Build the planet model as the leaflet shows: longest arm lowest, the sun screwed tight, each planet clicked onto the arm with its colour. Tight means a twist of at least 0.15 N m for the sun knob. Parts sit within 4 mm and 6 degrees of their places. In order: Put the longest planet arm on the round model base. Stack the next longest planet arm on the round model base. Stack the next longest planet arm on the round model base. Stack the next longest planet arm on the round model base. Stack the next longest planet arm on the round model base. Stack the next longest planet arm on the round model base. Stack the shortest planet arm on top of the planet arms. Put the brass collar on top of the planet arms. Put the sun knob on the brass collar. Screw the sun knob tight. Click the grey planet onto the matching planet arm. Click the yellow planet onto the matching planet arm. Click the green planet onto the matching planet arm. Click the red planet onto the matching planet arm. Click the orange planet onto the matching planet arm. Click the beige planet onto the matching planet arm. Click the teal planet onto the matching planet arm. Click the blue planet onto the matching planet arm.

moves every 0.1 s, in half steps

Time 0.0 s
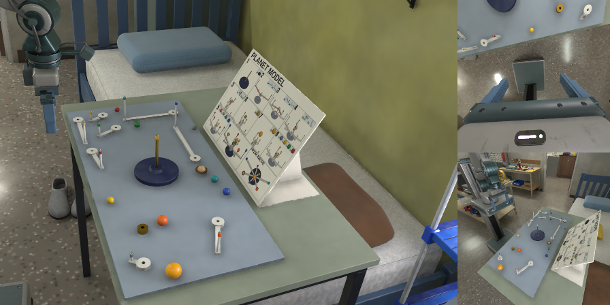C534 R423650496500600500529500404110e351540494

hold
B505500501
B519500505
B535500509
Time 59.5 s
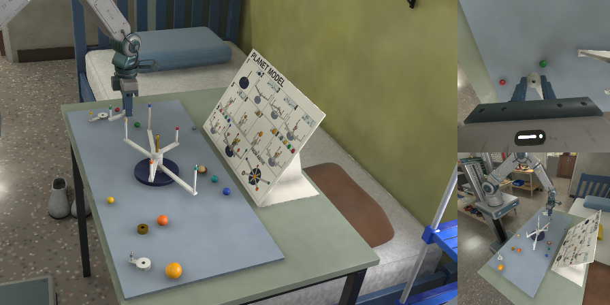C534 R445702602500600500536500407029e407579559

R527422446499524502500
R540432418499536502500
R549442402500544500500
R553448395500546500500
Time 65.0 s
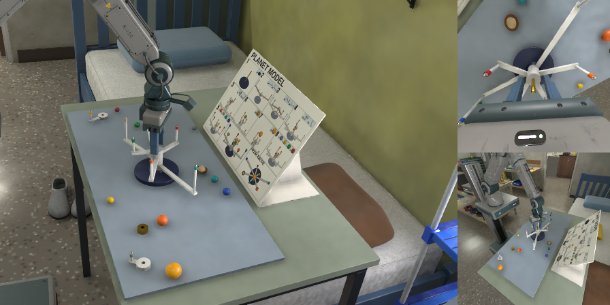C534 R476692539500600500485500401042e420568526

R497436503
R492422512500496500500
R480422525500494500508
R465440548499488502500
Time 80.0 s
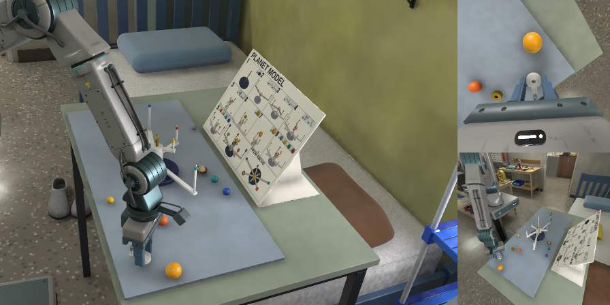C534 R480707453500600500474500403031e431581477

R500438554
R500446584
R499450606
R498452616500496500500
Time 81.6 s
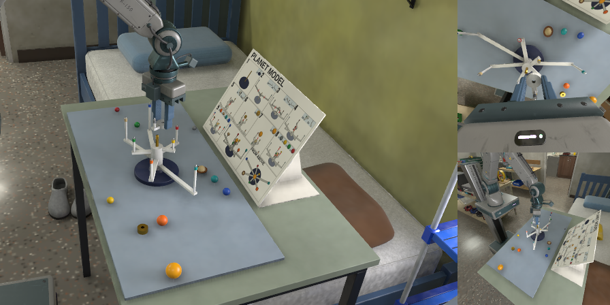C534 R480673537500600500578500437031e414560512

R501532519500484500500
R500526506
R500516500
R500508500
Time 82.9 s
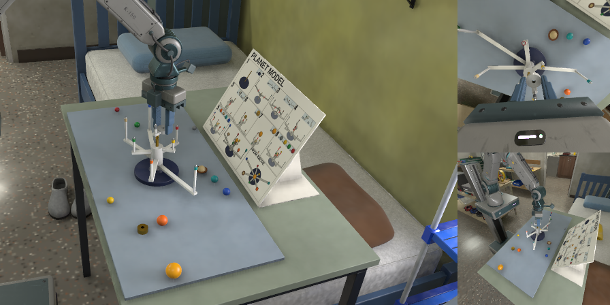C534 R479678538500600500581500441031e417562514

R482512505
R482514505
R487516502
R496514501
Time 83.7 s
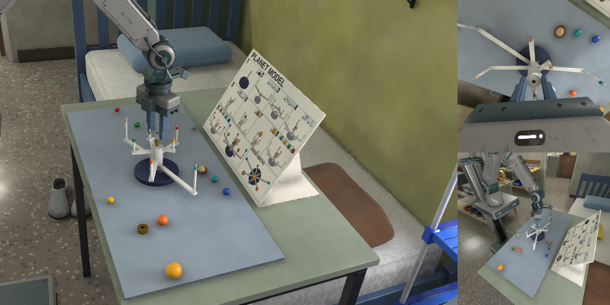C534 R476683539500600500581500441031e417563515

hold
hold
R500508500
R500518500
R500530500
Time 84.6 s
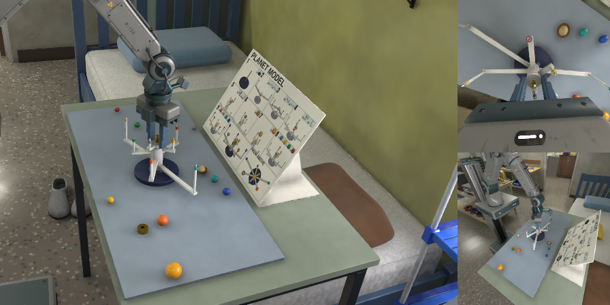C534 R476690539500600500581500441031e421567516

hold
hold
R500500500500498500515
R500500500500498500511
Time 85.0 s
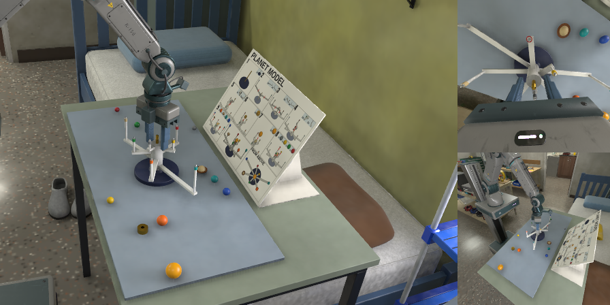C534 R476690539500600500581500441043e421567516

hold
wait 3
R500488500
R501474498500500500503
R501454490
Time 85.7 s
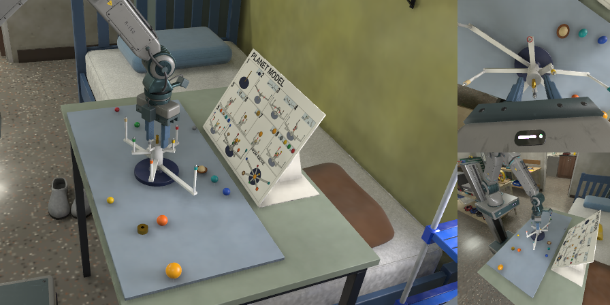C534 R476688539500600500581500441043e420566516

R499444477
R498454451
R498474424
R500496396502502501500
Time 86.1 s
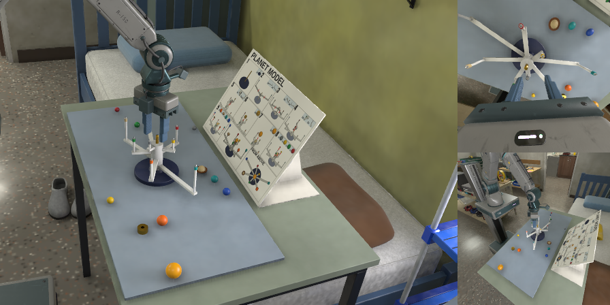C534 R476679530500600500581499442045e415560510

R500506377
R499512366
R499514366
R499522372
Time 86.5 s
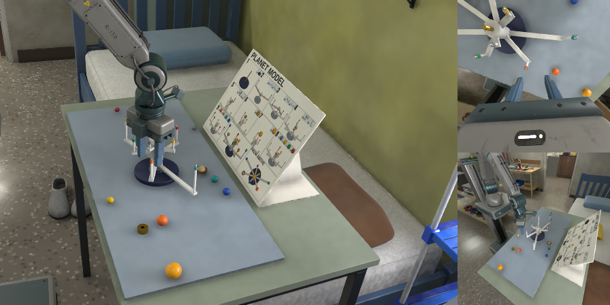C534 R476681504500600501581500441045e415559496

R499536380
R498558403
R499574427
R501584456
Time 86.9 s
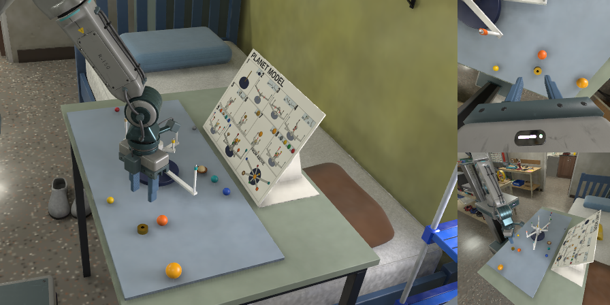C534 R475692483500600501581500441045e420565485

R501580477
R500560492
R499536498
R500516500
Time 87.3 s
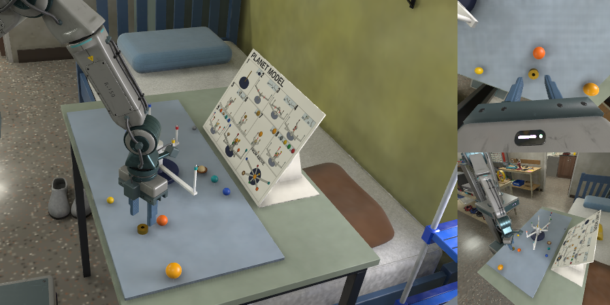C534 R475705480500600500581500441045e427573483

hold
R500502500
hold
hold
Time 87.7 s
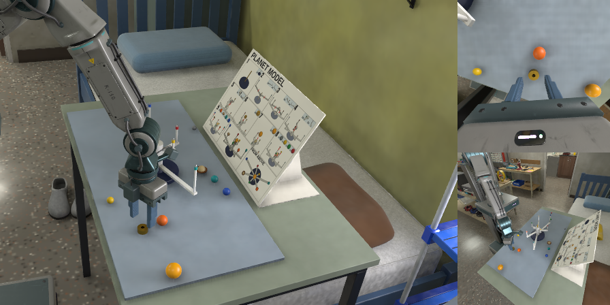C534 R475706480500600500581500441045e427574483

hold
R500506500
R500514500
R500526500
R498534499
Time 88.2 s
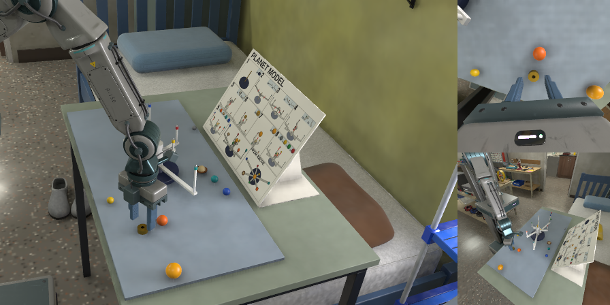C534 R475709480500600500581500441045e428575483

R498530499
R500520500
R500510500
hold
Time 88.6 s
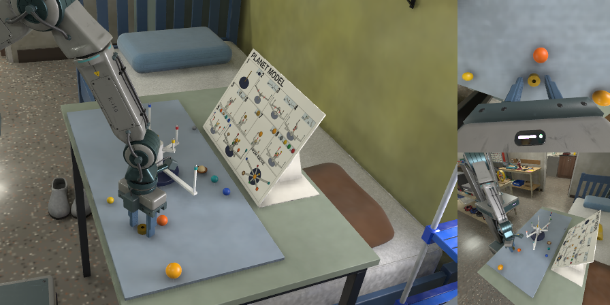C534 R475713480500600500581500441045e431579482

hold
R500500500500500500460
R500500500500500500460
R500500500500500500460
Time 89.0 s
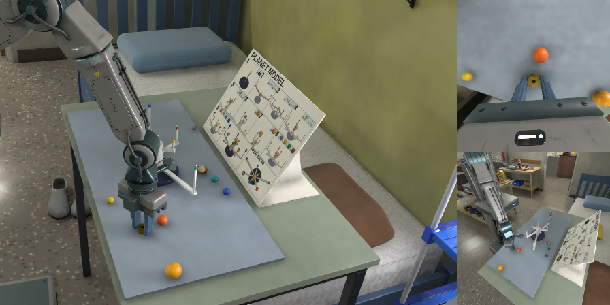C534 R475713480500600500581500441025e431579482

R500500500500500500490
R500500500500500500490
R500500500500500500490
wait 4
R500488500
R500472500
R499446502
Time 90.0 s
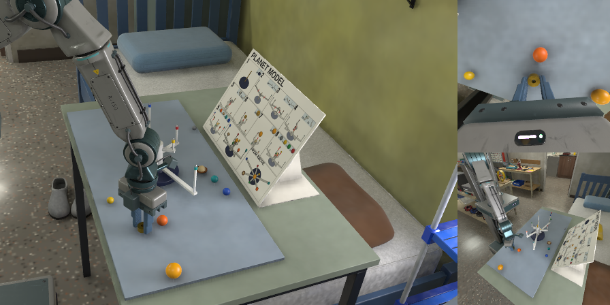C534 R475711480500600500581500441025e430577482

R500426506
R501410519
R501404538
R501410565
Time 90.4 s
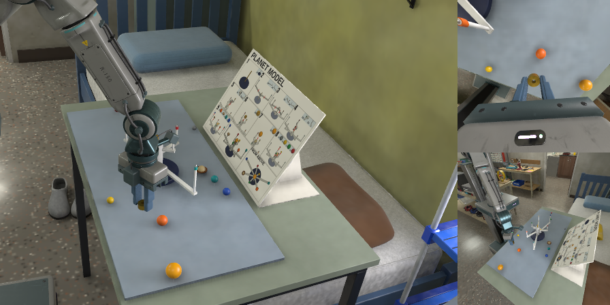C534 R475694484501600500581500441025e421566486

R502422590499500502500
R502438611
R503450622
R501458628
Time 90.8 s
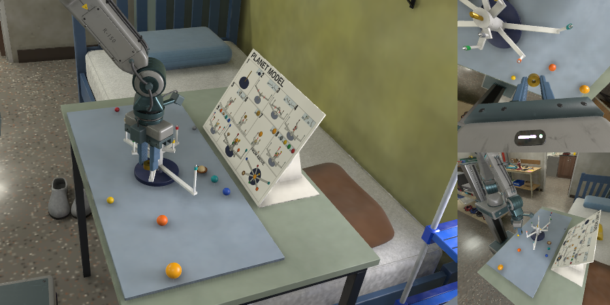C534 R476680505500600500581500441025e414559497

R501460628
R503460622
R502464611
R500476588
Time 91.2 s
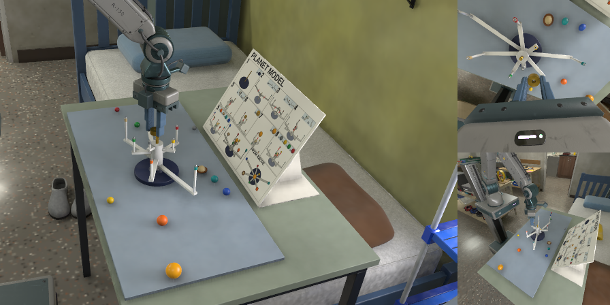C534 R476672530500600500581500441025e412557508

R500488563
R500504535
R501514517
R501514504
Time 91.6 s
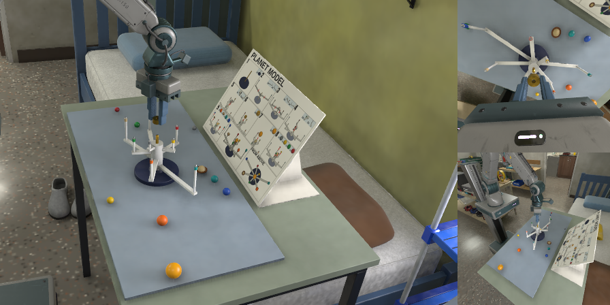C534 R476672539500600500581500441025e413559513

R502506501
hold
hold
hold
R498500499
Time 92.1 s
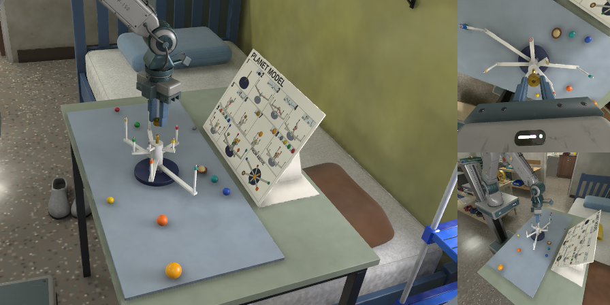C534 R476673539500600500581500441025e413559513

hold
R500500500
hold
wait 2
R498508499
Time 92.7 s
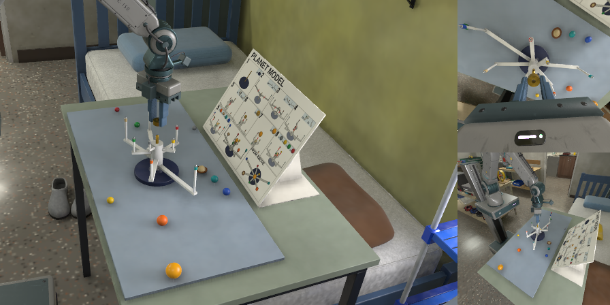C534 R476673539500600500581500441025e413559513

R499518498
R501530498
R501536498
R500532500
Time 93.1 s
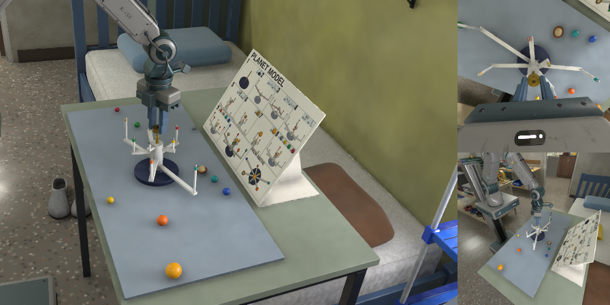C534 R476679539499600500581501441025e416561513

R500524500
R500514500
R500510500
hold
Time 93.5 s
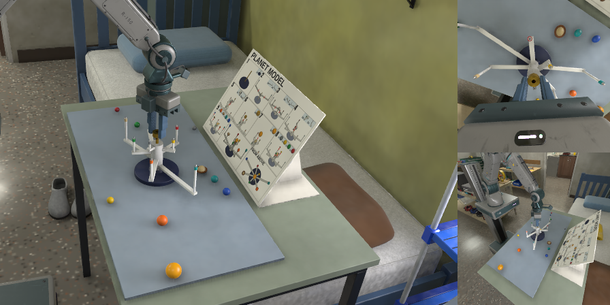C534 R476682539500600500581501441025e418563514

hold
hold
R500506500
R500514500
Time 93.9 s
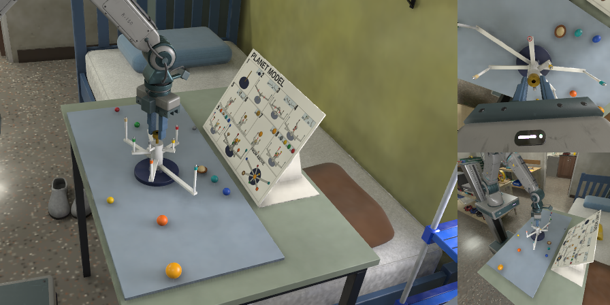C534 R476683539500600500581500441025e418563514

R500522500
R500522500
R500518500
R500512500
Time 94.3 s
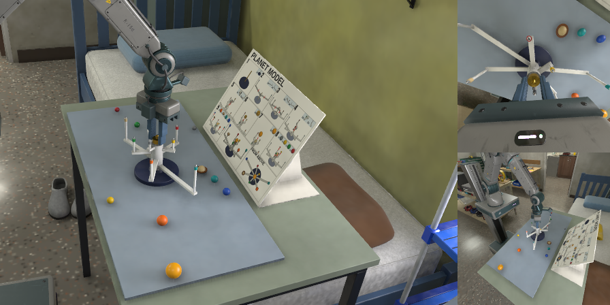C534 R476687539500600500581500441025e420565515

R500506500
hold
hold
R500500500500500500514
R500500500500500500511
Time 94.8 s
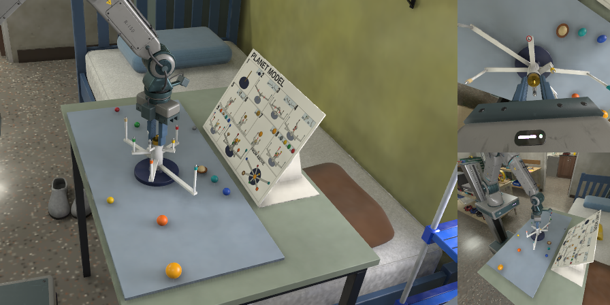C534 R476688539500600500581500441027e420566515

hold
hold
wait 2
R500490500
R501476498
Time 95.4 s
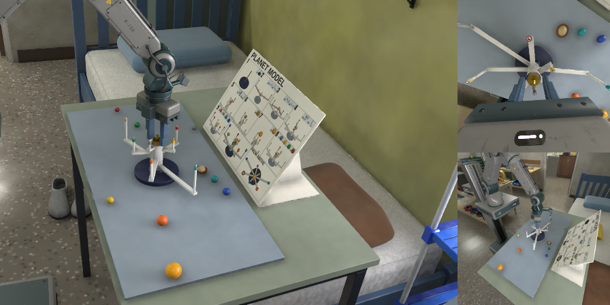C534 R476687539500600500581501441036e420565515

R503456490
R506446479500500500517
R511458455
R517480432
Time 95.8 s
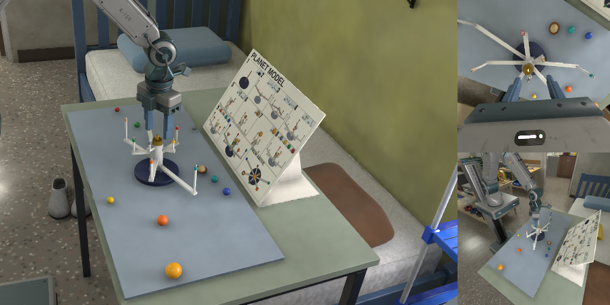C534 R477678533500600500581500441053e416561511

R523506404
R527520385
R530528373
R531528371
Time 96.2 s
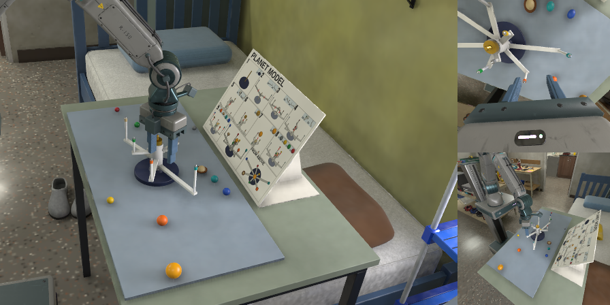C534 R483682509499600500581501441053e419563501

R531526371
R529526371
R531528371
R531528371
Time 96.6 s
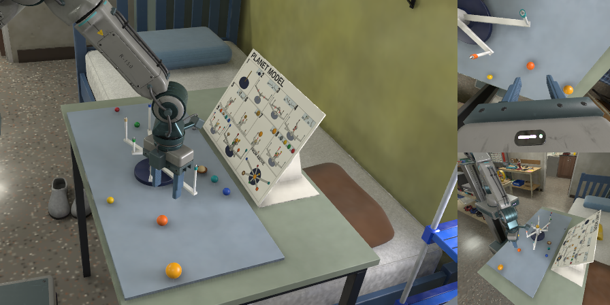C534 R489688483499600500581501441053e424569487

R531528371
R531528371
R528528379
R527530391
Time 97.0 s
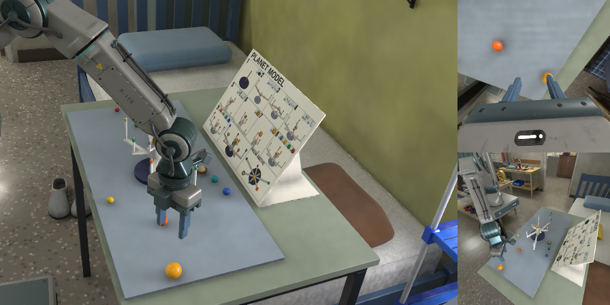C534 R495693457499600500581501441053e428578473

R519540418
R512550445
R506546475
R502532492
